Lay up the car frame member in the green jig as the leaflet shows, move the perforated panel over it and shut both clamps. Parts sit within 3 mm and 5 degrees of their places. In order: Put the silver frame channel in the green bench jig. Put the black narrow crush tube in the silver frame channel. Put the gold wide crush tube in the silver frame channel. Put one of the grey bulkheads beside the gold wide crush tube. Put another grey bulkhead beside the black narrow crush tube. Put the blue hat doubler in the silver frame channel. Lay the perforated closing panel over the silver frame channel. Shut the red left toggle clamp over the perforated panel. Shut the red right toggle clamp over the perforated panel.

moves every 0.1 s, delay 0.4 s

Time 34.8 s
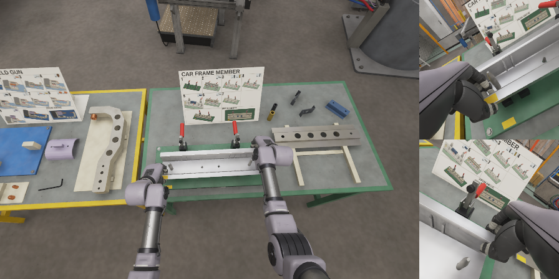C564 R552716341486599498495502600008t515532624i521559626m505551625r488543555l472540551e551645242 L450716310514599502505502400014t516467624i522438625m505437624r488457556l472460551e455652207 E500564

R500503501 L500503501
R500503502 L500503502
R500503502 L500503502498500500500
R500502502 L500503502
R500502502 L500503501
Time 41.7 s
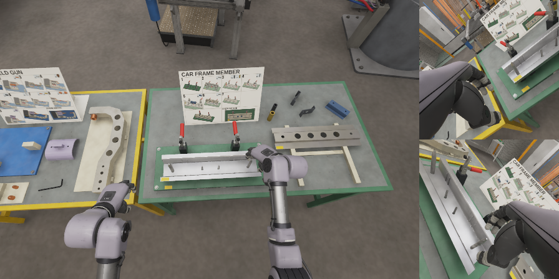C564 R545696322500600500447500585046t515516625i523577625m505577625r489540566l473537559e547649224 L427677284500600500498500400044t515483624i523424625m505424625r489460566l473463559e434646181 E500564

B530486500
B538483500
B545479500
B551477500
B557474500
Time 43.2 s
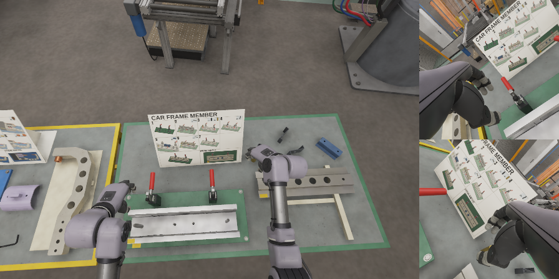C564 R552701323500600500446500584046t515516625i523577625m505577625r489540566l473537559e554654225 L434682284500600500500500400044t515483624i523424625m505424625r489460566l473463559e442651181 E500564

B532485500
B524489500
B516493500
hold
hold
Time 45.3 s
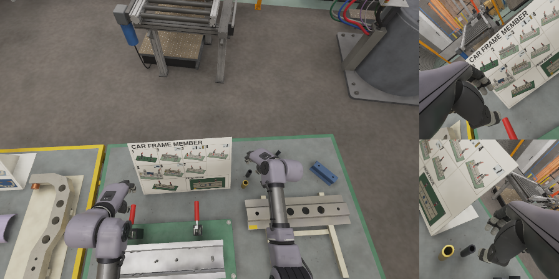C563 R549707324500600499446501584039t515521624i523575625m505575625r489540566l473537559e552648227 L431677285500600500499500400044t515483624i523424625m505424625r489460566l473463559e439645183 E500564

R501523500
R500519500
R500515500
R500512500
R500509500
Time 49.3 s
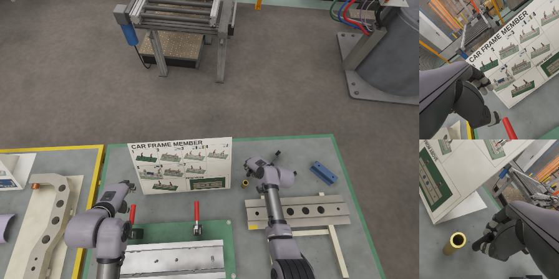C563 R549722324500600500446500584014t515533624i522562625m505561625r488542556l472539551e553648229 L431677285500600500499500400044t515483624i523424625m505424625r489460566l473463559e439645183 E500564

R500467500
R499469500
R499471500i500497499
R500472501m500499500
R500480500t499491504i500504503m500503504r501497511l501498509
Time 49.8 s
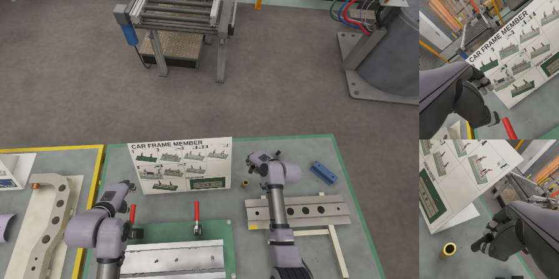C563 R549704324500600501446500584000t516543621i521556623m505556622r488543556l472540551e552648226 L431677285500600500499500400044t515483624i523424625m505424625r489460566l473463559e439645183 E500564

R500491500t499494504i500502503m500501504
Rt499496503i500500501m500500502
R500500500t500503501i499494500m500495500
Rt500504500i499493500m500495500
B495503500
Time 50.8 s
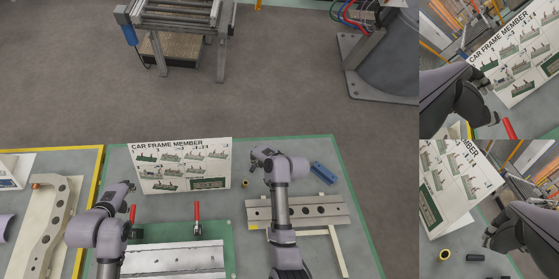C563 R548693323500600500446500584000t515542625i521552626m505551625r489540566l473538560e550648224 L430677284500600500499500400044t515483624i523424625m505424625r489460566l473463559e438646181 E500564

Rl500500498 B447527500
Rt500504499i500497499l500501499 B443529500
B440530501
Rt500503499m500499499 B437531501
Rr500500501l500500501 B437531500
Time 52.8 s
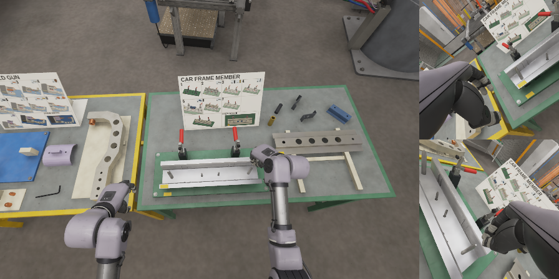C564 R551696318500600500446500584000t515543624i521553626m505551625r488541561l473538555e554652220 L433680280500600500500500400044t515483624i523424625m505424625r489460566l473463559e442649177 E500564

B507496500
Ri500497499 B515492500
B524488500
B532483500
Rt500504499 B539479500
B546476500
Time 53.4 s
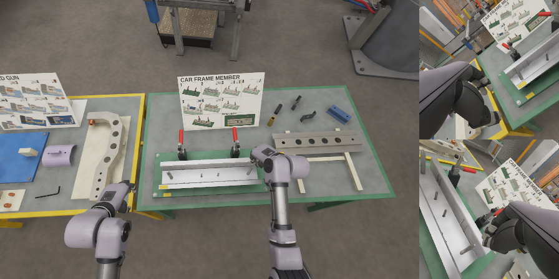C564 R547694316500600500446500584000t515543624i521553626m505551625r488541561l473538555e550649220 L429678278500600500500500400044t515483624i523424625m505424625r489460566l473463559e438646177 E500564

B551474500
B556471500
B559469500
B563467500
B564466500
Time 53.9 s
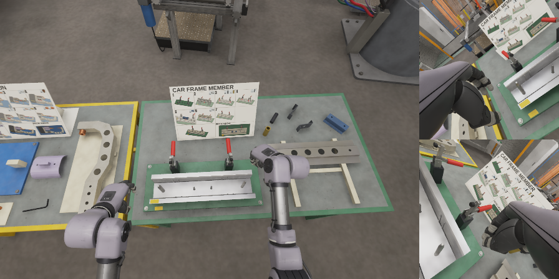C563 R551694326500600500446500584000t514543624i521553626m505551625r488541561l473538555e554650231 L432678288500600500499500400044t515483624i523424625m505424625r489460566l473463559e441647189 E500564

B563466500
B562467500
B560468500
B558469500
B555471500
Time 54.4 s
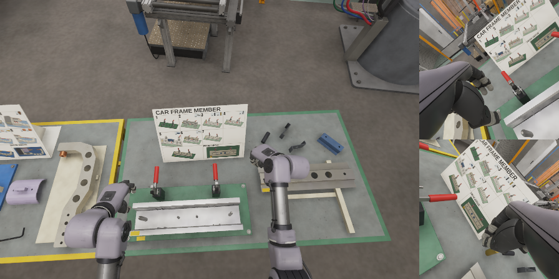C564 R552697326500600500445500584000t514543624i521553626m505551625r488541561l473538555e557653231 L435681287500600500500500400044t515483624i523424625m505424625r489460566l473463559e445650188 E500564

B550474500
B543478500
B537481500
B529485500
B521488500
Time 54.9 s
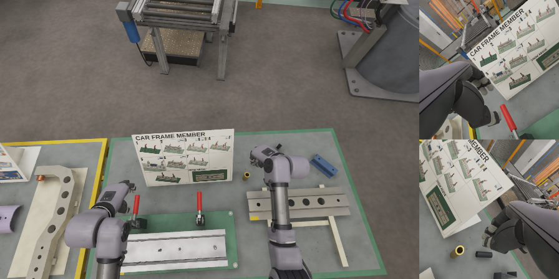C564 R549697319500600500446500584000t514543624i521553626m505551625r488541561l473538555e552653223 L431681281501600500499500400044t515483624i523424625m505424625r489460566l473463559e440650180 E500564

B513493500
hold
Rt501505499
hold
hold
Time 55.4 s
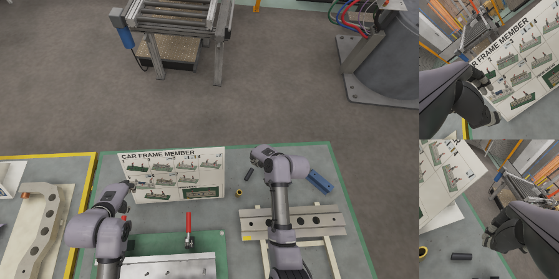C564 R547697318500600500445500584000t514543624i521553626m505551625r488541561l473538555e551653221 L430681279500600500500500400044t515483624i523424625m505424625r489460566l473463559e439650177 E500564

Rt500502499i500498499m500499500r500499501l500500501
Rr500499502l500500502
Rr500499502
Rt501505498i500496499m500498499
Rr500500499
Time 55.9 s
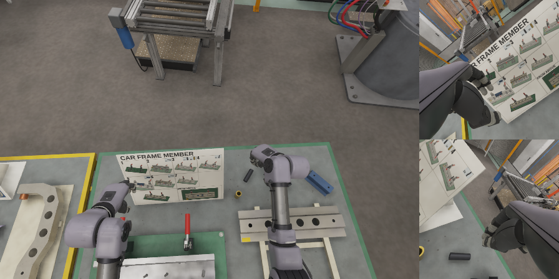C564 R548696320500600500446500584000t515543625i521553626m505551625r488541561l473538555e550651222 L430680282500600500499500400044t515483624i523424625m505424625r489460566l473463559e437648179 E500564

Rm500498499l500500499
hold
Rr500501499
R500503500501499499500t501501500i500500499m500501500r500501500
R500508500502497498500t500491501i501509501m500511501r500500502l500500502
R500515499503495497500t501485500i502516500m500516501r500499504l500499503
R500520498504492496500t500480500m500518500r500499504l500499503
R500526498505490495500i501512499m500513499
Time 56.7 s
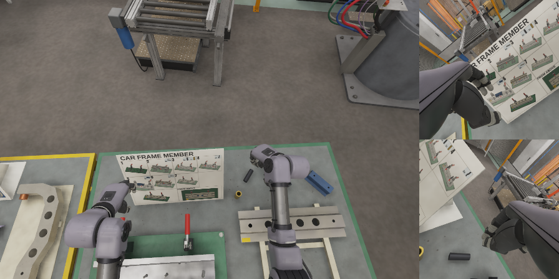C564 R549698320500600501445500583000t515543624i521553626m505551625r489541561l473538556e552653222 L431681281500600500500500400044t515483624i523424625m505424625r489460566l473463559e441650178 E500564

R499531498506488494500l500500501
R499534498507488493500
R500535498508487492500
R500534497507487493500
R500532497507488493500
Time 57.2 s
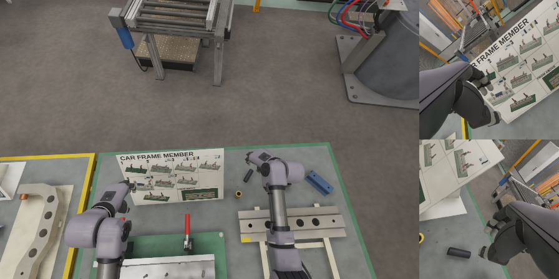C564 R549709320507599509433499574034t515522625i523571625m505572625r489540566l473537559e553653221 L431681281500600500500500400044t515483624i523424625m505424625r489460566l473463559e441650178 E500564

R500528498506491495500
R500523499504493496500
R501517500
R500513500501498499500
R500508499
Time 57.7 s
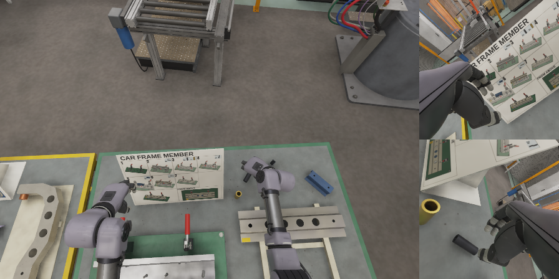C564 R549726319516596523418500558036t515521625i523572625m505573625r489540566l473537560e553653221 L431681281500600500500500400044t515483624i523424625m505424625r489460566l473463559e441650178 E500564

hold
hold
hold
R500502500
R500504500
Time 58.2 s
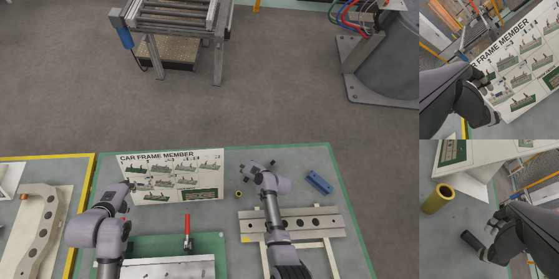C564 R550732319517595526416500554036t515521625i523572625m505573625r489540566l473537560e554653223 L431681281500600500500500400044t515483624i523424625m505424625r489460566l473463559e441650178 E500564

R500505500
R500505501
R500506501
R499506500
R499506500
R499506500
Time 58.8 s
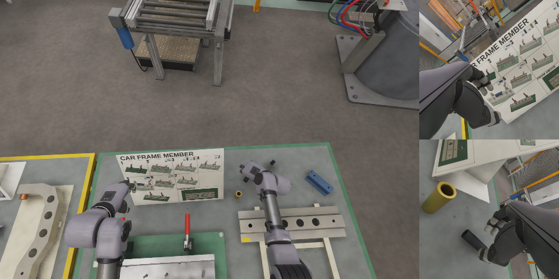C564 R550734319517595526416500555036t515521625i523572625m505573625r489540566l473537560e554653224 L431681281500600500500500400044t515483624i523424625m505424625r489460566l473463559e441650178 E500564

R500506501
R500506500
R500505500
R500506500
R500506500
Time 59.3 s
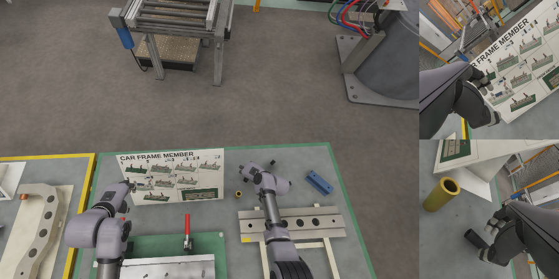C564 R549737320517595526416500555036t515521625i523572625m505573625r489540566l473537560e554652226 L431681281500600500500500400044t515483624i523424625m505424625r489460566l473463559e441650178 E500564

R500506500
R500505500
R500506500
R500506500
R500506500
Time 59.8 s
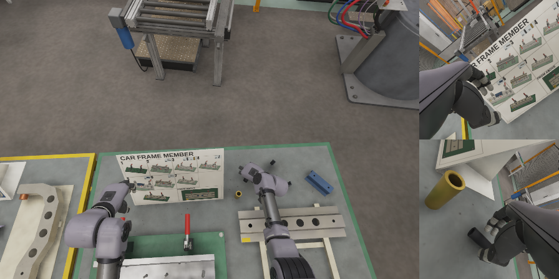C564 R549740320517595526416500554036t515521625i523572625m505573625r489540566l473537560e554652228 L431681281500600500500500400044t515483624i523424625m505424625r489460566l473463559e441650178 E500564

R500504500
R500500499
hold
hold
Ri500501500
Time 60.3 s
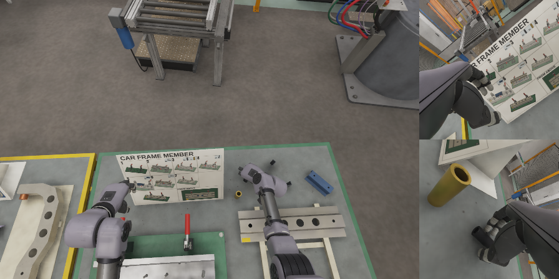C564 R549743320517595526416500554036t515521625i523571625m505573625r489540566l473537560e554651230 L431681281500600500500500400044t515483624i523424625m505424625r489460566l473463559e441650178 E500564

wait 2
Rt500503500i500499500m500499500
Rt500507500i500495500m500495500
Ri499491500m500492500
Rt500505500i499493500m500490500
Rt500505500i500495500m500496500
Rt500504500i500497500m500496500
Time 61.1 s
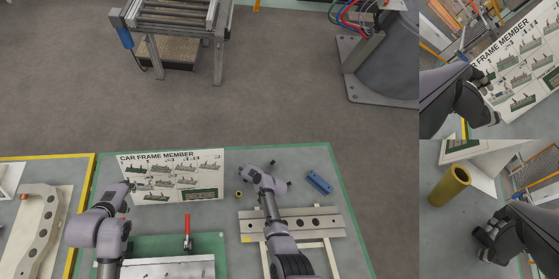C564 R549743319517595526416500555034t515523625i523572625m505572625r489540566l473537560e554651230 L431681281500600500500500400044t515483624i523424625m505424625r489460566l473463559e441650178 E500564

Rt501506498i500497499m500499499l500500499
Rt501511496i500494498m500496498r500500497l500500497
Rt501512496i500494498m500496498
Rr500500497
Rt501512497i499493498m500495498r500500497l500500498
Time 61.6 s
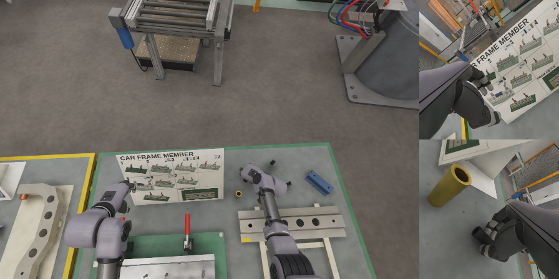C564 R549743319517595526416500555019t515530625i522564625m505563625r489540566l473537559e554651230 L431681281500600500500500400044t515483624i523424625m505424625r489460566l473463559e441650178 E500564

Rl500500498
Rr500500497l500500498
Rt501511497r500501497l500500498
hold
Rt501510497m500496499r500501497l500501498
R500499500r500501498l500501498
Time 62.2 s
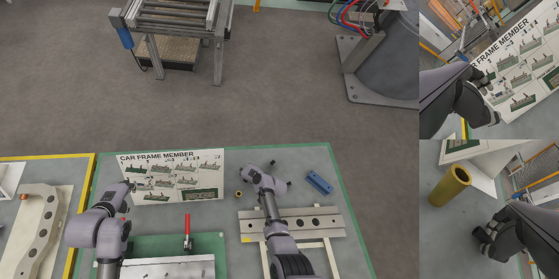C564 R549743319517595526416500555017t515531624i522563625m505563624r489540561l473537555e554651230 L431681281500600500500500400044t515483624i523424625m505424625r489460566l473463559e441650178 E500564

R500498500
R500496500r500501499l500501499
R500495501
Rr500501499l500501499
Rt501509498i500494499l500501499
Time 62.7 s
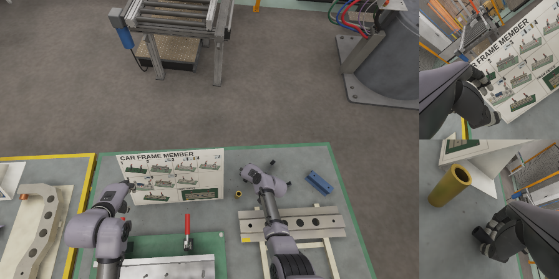C564 R549742319517595526416500555017t515531624i522563625m505563624r488542557l473538552e554651229 L431681281500600500500500400044t515483624i523424625m505424625r489460566l473463559e441650178 E500564

Rt501510497
Rt501511497i499493498m500495498
Rt501513496
Ri499492497m500495498
Rt501512497i499493498
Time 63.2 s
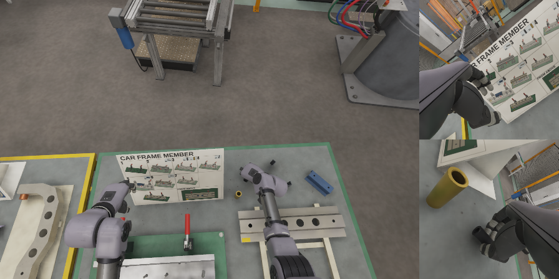C564 R549741320517595526416500555017t515531624i522563625m505562625r488543556l472540551e554651229 L431681281500600500500500400044t515483624i523424625m505424625r489460566l473463559e441650178 E500564

hold
Rt502512497
hold
hold
Rt501510497m500496499
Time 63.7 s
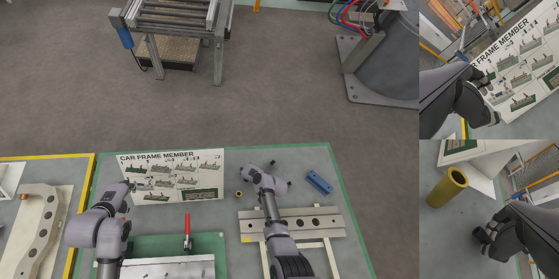C564 R549741320517595526416500555016t515531624i522563625m505562624r488543555l472540551e554651229 L431681281500600500500500400044t515483624i523424625m505424625r489460566l473463559e441650178 E500564

hold
Ri500494498
hold
Rt501509498m500497499
hold
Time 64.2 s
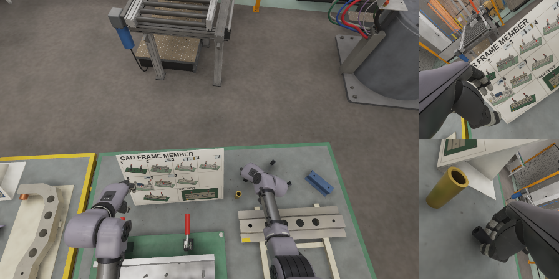C564 R549741320517595526416500555016t515531624i522563625m505562625r488543555l472540551e554651229 L431681281500600500500500400044t515483624i523424625m505424625r489460566l473463559e441650178 E500564

hold
hold
hold
Ri500495499
hold
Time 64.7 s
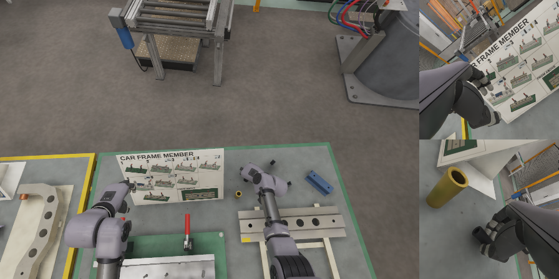C564 R549741320517595526416500555017t515531624i522562625m505562625r488543555l472540551e554651229 L431681281500600500500500400044t515483624i523424625m505424625r489460566l473463559e441650178 E500564

Rt501509498
Rt501508498
hold
Rt501507498m500498499r500500501
Ri500495499l500500501
Ri500496499
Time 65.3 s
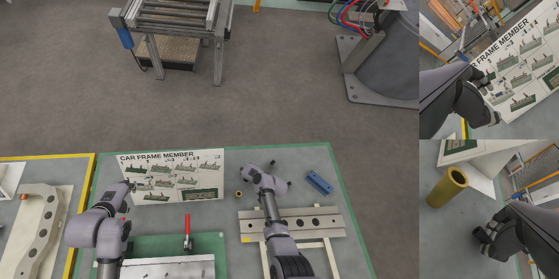C564 R549741320517595526416500555017t515531625i522563625m505562625r488543555l472540551e554651229 L431681281500600500500500400044t515483624i523424625m505424625r489460566l473463559e441650178 E500564

Rt501507498r500499501
hold
hold
hold
Rt500508498i500495498
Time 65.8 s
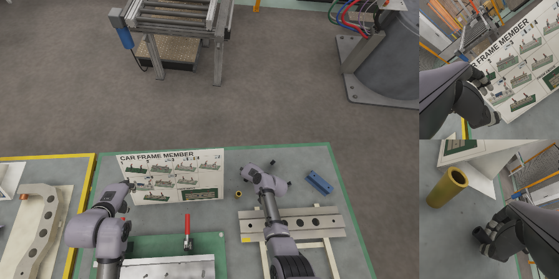C564 R549741320517595526416500555017t515531624i522563626m505562625r488543556l472540551e554651229 L431681281500600500500500400044t515483624i523424625m505424625r489460566l473463559e441650178 E500564

Ri500494498r500501499
Rm500497499
R500501500t501509498l500500499
R500502500t502510498i500494499m500496499
R500503500
Rm500497499
